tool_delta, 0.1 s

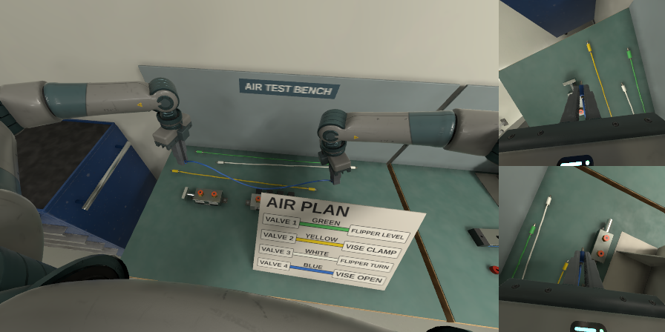R 315 592 377, 35 94 -6, 11 -10 -99, 11. L -247 553 436, -8 100 -6, 35 8 93, 11. Base. Camera 726, 0 80 59, 100 0 0

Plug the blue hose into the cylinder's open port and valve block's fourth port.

R500510468505481487489 L494492490495485509489 B500500500
